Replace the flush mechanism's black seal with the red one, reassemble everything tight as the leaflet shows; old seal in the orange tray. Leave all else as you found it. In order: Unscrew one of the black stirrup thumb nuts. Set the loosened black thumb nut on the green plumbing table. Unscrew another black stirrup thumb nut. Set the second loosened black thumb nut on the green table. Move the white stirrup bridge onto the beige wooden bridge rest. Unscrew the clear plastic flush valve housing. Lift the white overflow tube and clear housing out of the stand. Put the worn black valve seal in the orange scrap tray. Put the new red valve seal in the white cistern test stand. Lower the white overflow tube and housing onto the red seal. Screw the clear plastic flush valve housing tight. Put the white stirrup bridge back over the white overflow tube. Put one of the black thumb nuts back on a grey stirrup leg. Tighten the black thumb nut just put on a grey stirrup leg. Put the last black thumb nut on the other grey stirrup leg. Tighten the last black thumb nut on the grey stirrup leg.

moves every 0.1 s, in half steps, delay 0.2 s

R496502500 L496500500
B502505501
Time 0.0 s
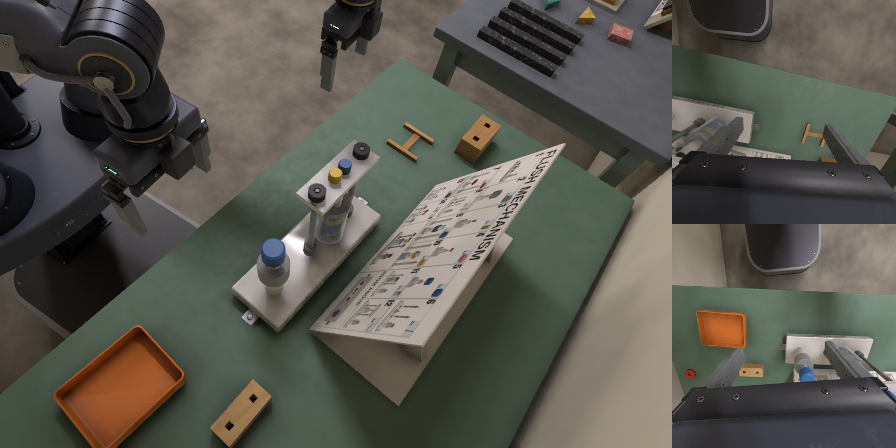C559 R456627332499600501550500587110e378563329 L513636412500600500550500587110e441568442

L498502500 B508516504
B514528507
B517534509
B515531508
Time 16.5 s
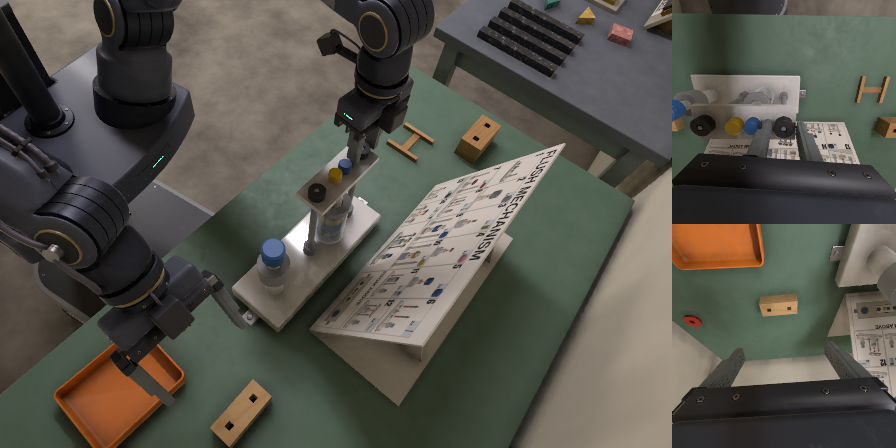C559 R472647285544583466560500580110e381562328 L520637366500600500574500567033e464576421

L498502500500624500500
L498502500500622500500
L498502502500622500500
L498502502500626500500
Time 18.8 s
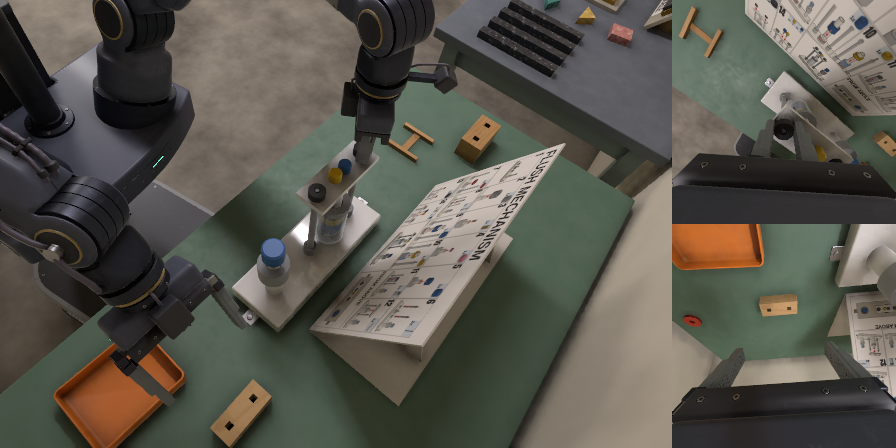C559 R472647285544583466560500580110e381562328 L520637367500600500506500400026e472581428

L498502500500382500500
L498502498500384500500
L498502498500386500500
L500500498500384498500
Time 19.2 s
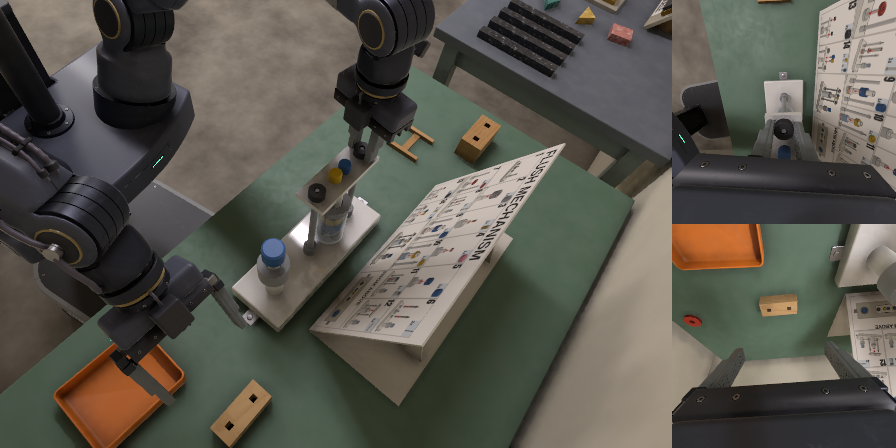C559 R472647285544583466560500580110e381562328 L520637367500600500579500438026e470579426

L500500498500384498500
L500500496500386498500
L500500498498384498500
L500500498498384498500
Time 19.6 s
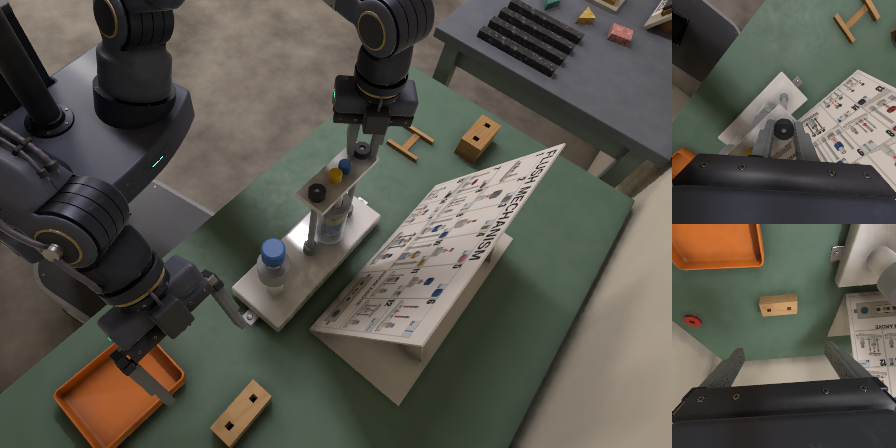C559 R472647285544583466560500580110e381562328 L520637366500600501600500506026e467578423

L502500498500384498500
L502500498500382498500
L502500498500386498500
L502500498500386498500
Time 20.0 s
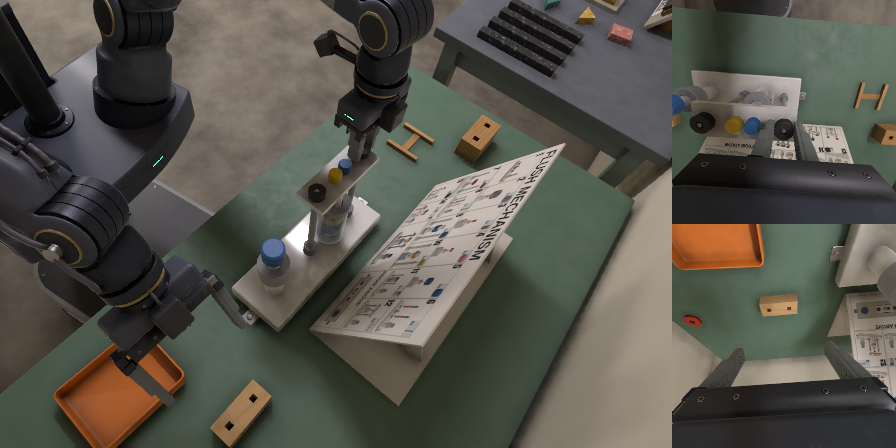C559 R472647285544583466560500580110e381562328 L520637366499600501553500585026e464576421

L502500500500384498500
L502500500500382498500
L504500502500384498500
L504500502500384498500
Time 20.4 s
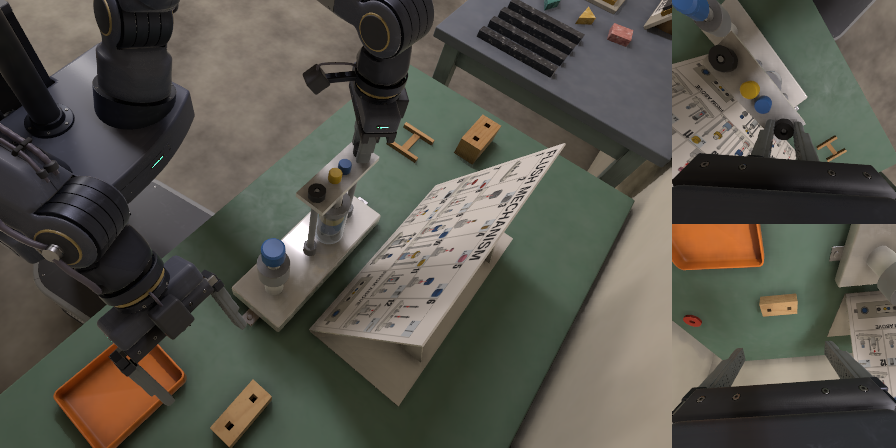C559 R472647285544583466560500580110e381562328 L520637366499600500473500596026e461575418

L504500502500384498500
L502500502500386498500
L502500502500392498515
L502500502500430500507
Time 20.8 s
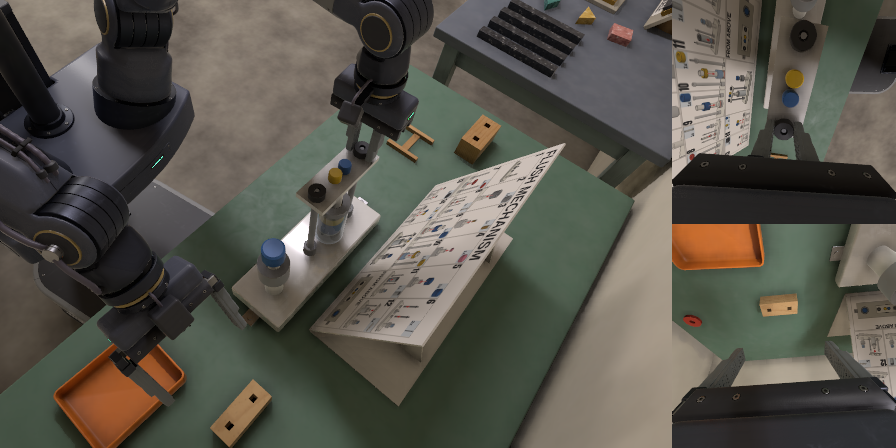C559 R472647285544583466560500580110e381562328 L520637366499600500410500544026e458574414

hold
hold
hold
hold
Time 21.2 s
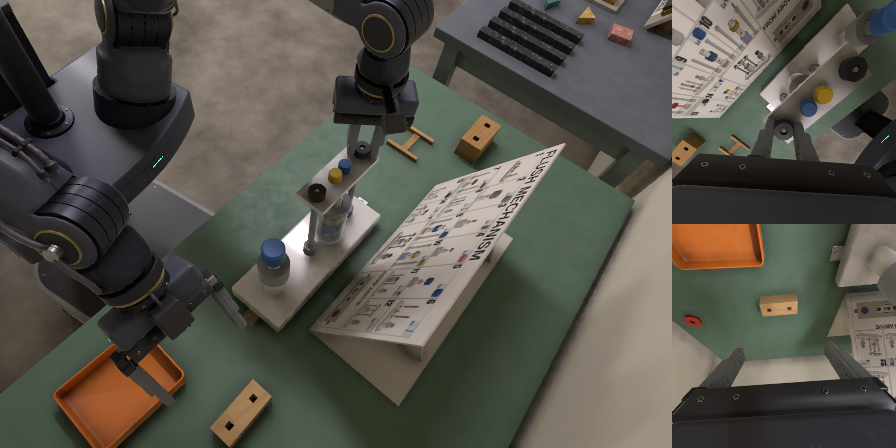C559 R472647285544583466560500580110e381562328 L520637366499600500400499494026e456574412

hold
hold
L496502502500550500500
L496502502500600500500
L498502502500620500500
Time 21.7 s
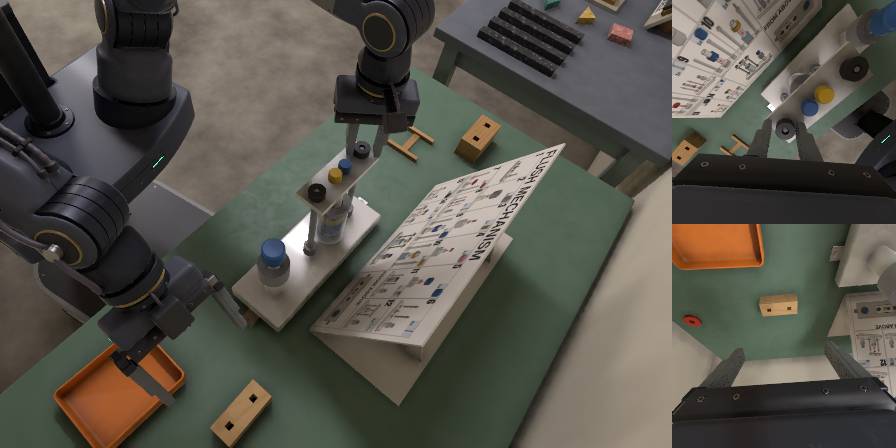C559 R472647285544583466560500580110e381562328 L521637366500600500400500494033e457574412

L498502502500622500500
L498502502500624500500
L498502502500626500500
L498500502500626500500
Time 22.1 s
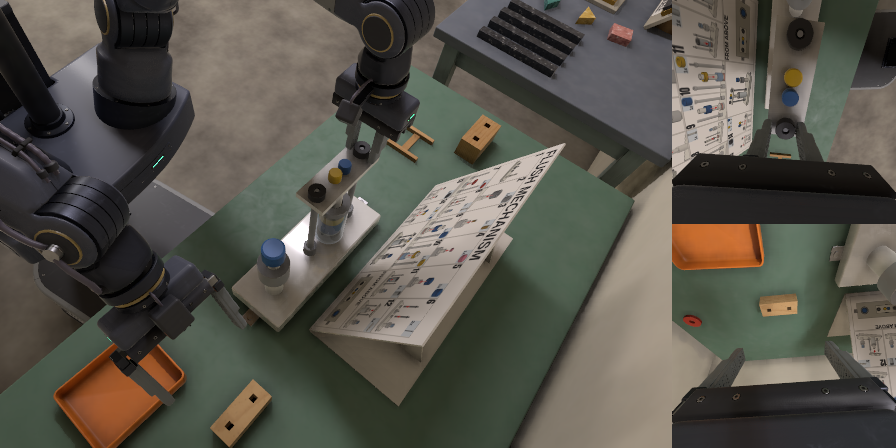C559 R472647285544583466560500580110e381562328 L521637366500600500425500566033e459575415

L498500502500624500500
L498502502498624500500
L498504502498624500500
L500504502500624500500
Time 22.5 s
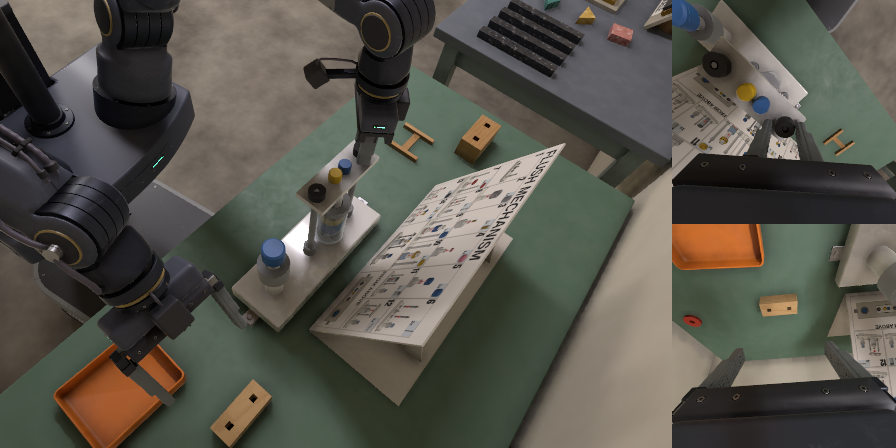C559 R472647285544583466560500580110e381562328 L521637366500600500506500600033e462575418

L498502502500622500500
L498502502500622500500
L498502502500626500500
L498502502500626500500
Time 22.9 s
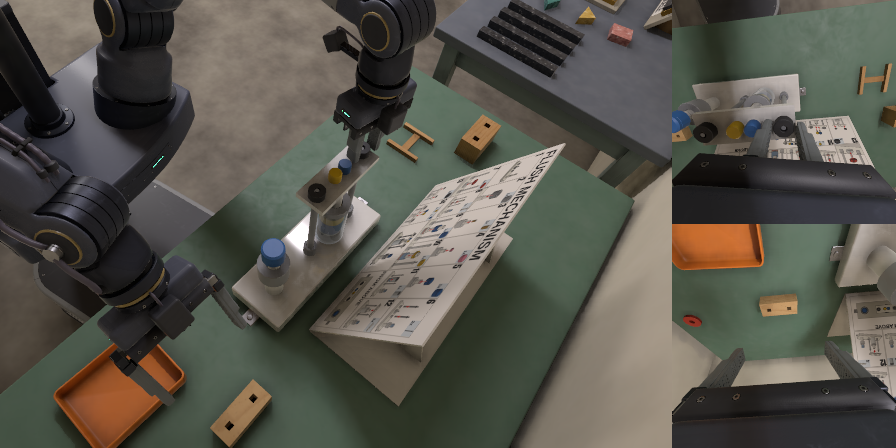C559 R472647285544583466560500580110e381562328 L520637366500600500581500558033e465577422

L498502502500624498500
L498500502500624498500
L496500500500626500500
L498502500500624500500
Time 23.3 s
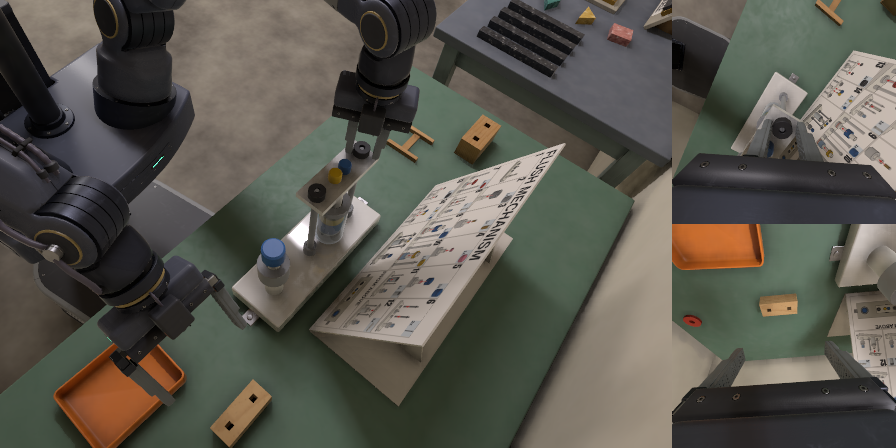C559 R472647285544583466560500580110e381562328 L520637366500600500596500472033e468578425

L498502502500624500500
L498502502500622500500e518514512
L498502502500618500483
L498502500500586500500
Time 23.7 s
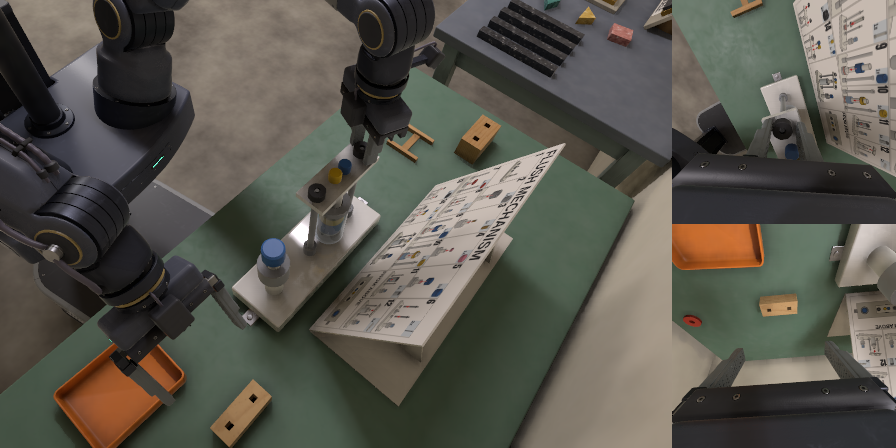C559 R472647285544583466560500580110e381562328 L520637366500600500538500408033e471580427

L498502500500546500500
L498502500500520500500
hold
hold
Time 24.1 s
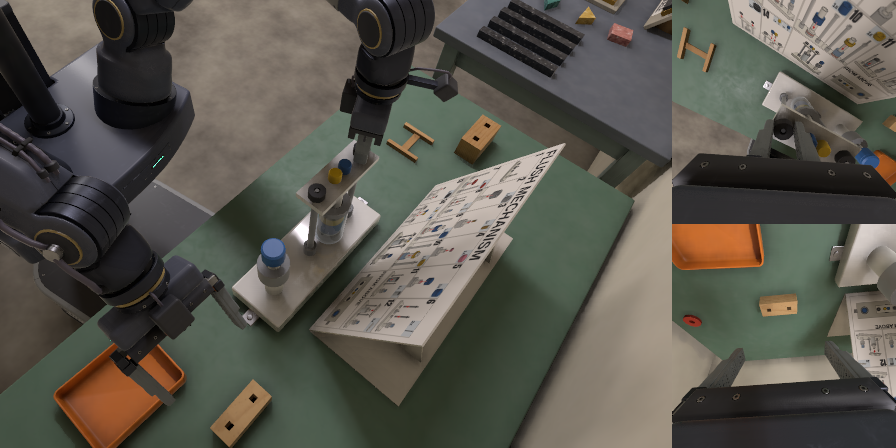C559 R472647285544583466560500580110e381562328 L520637367500600500477500403025e473583429

hold
hold
L498502500498452500500
L498502500498406500500
L496502500500384500500
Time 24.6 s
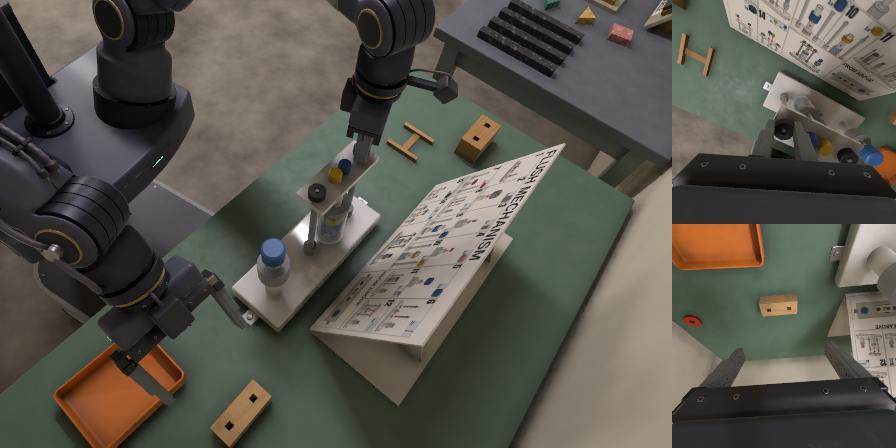C559 R472647285544583466560500580110e381562328 L520637367500600500476500403024e474583429

L496502500500384500500
L498502500500384498500
L498502498500384498500
L498502498498384500500
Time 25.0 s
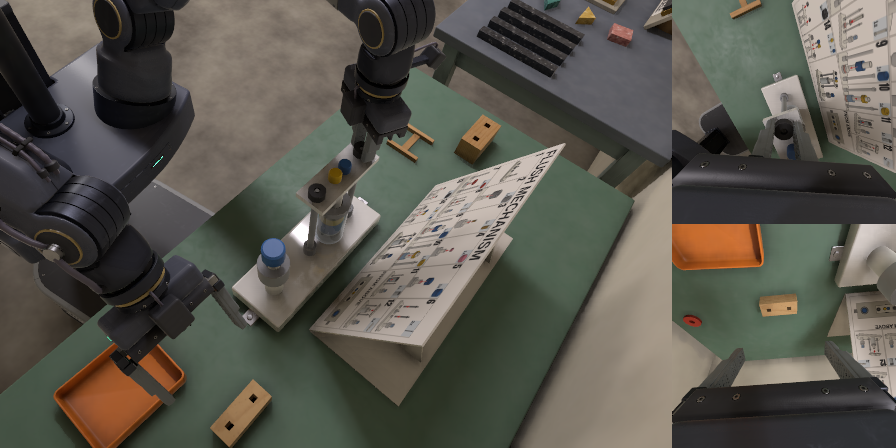C559 R472647285544583466560500580110e381562328 L520637367500600500546500411024e471580427

L498502498498382500500
L500502498500384498500
L500502498500382498500
L500502498500382498500
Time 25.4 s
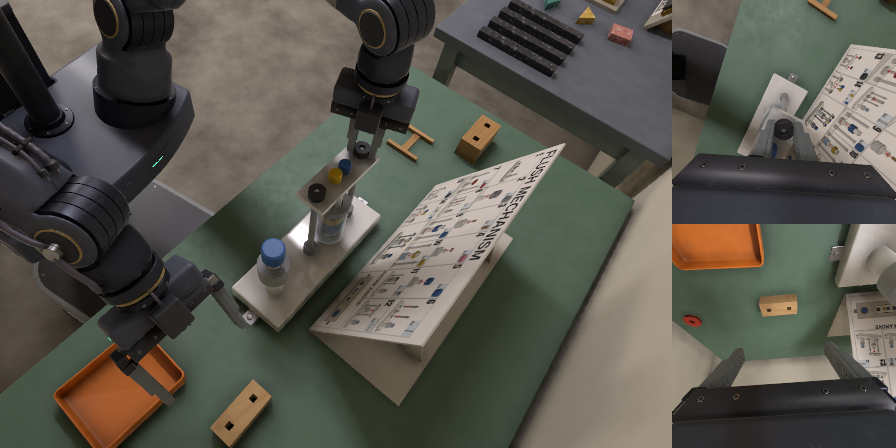C559 R472647285544583466560500580110e381562328 L520637366500600500599500484024e468578425

L500500498500380498500
L500500498500380498500
L502500498498384498500
L502500498498384498500
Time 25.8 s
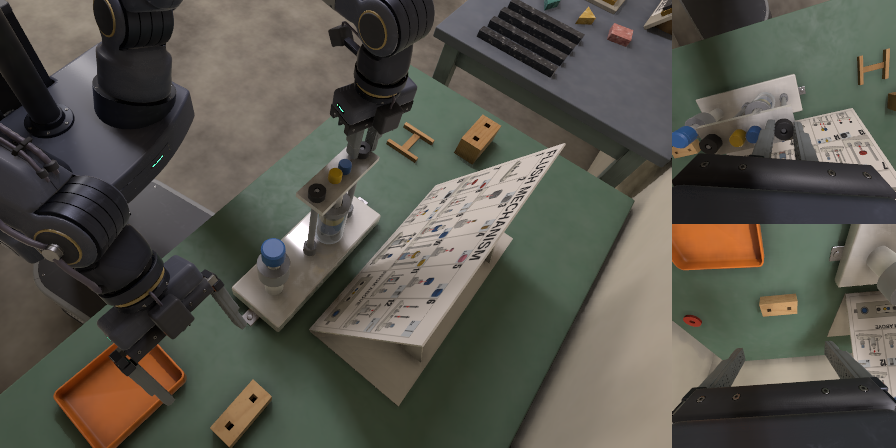C559 R472647285544583466560500580110e381562328 L520637366499600501577500564024e465577422

L502500498500382498500
L502500498500380498500
L502500498500382498500
L504500500500384498500
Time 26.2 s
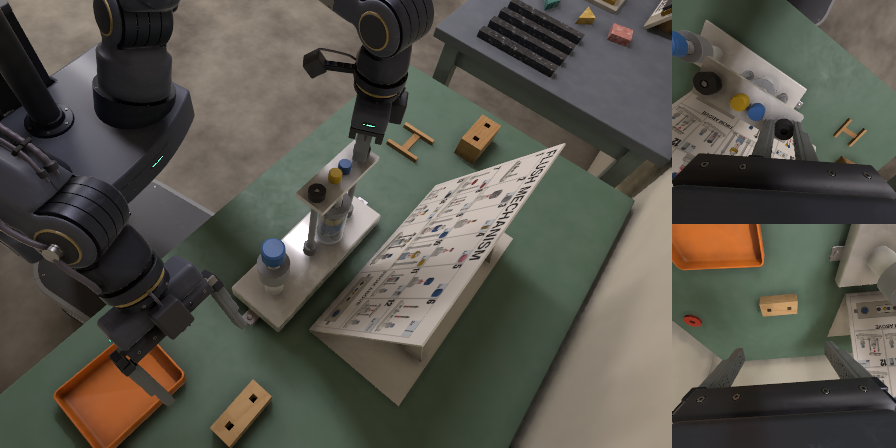C559 R472647285544583466560500580110e381562328 L520637366499600501504499600024e463575419

L504500500498384498500
L502502502500384498500
L502502502500382498500
L502502502500380498500
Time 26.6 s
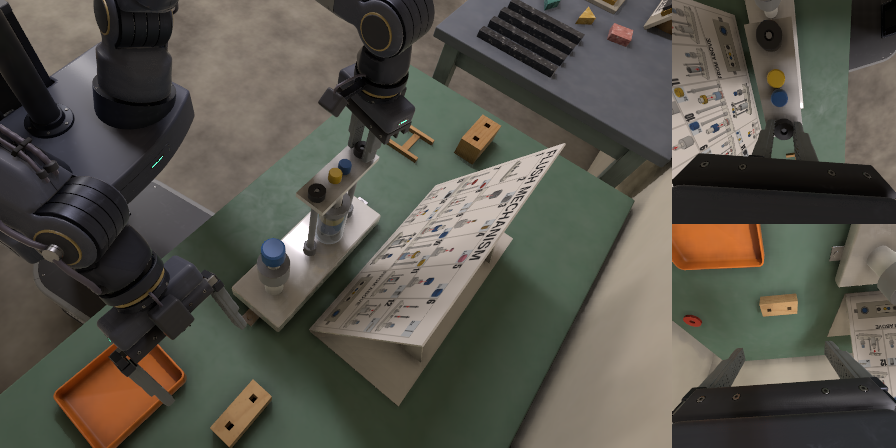C559 R472647285544583466560500580110e381562328 L520637366499600500430499571024e460575416

L500500502500390498500
L500498504500430498500
L500496504
hold
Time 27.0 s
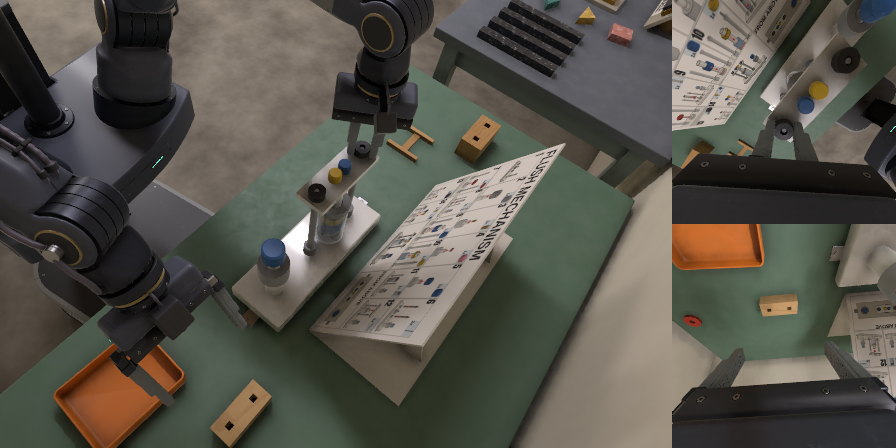C559 R472647285544583466560500580110e381562328 L520637366500600500400500506024e457574412

L500500502500500500500
hold
hold
L498478504500502500500
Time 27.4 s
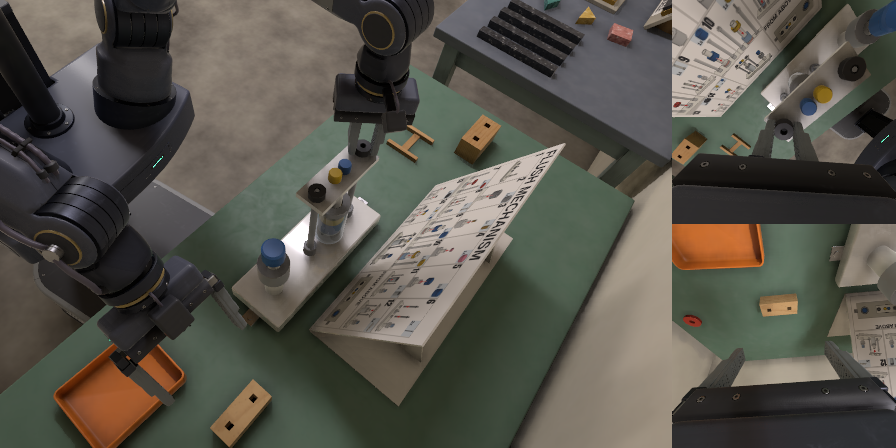C559 R472647285544583466560500580110e381562328 L520636366500600500400500494024e456574412

L492458510500508500500
L474462524500530498500
L452484538500556500500
L436500552500580500500
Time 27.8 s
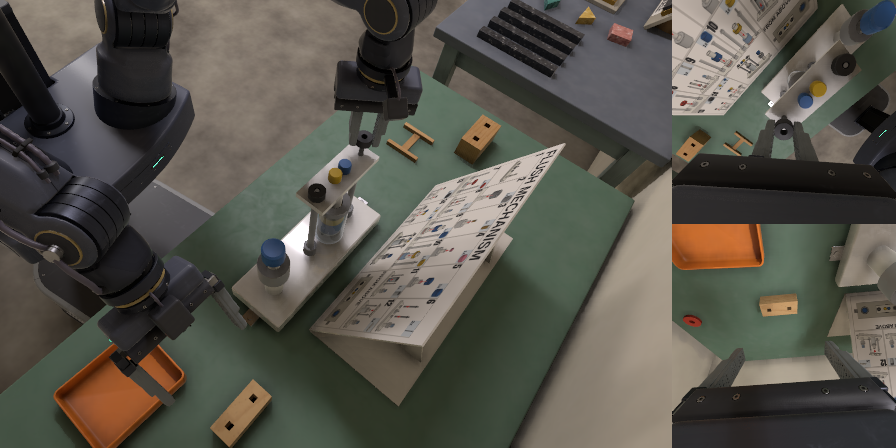C559 R472647285544583466560500580110e381562328 L520630368500600500400500498024e456573412

L432514556500592500500
L440534548500598500500
L456554536502598502500
R500502500 L472576522502600502500
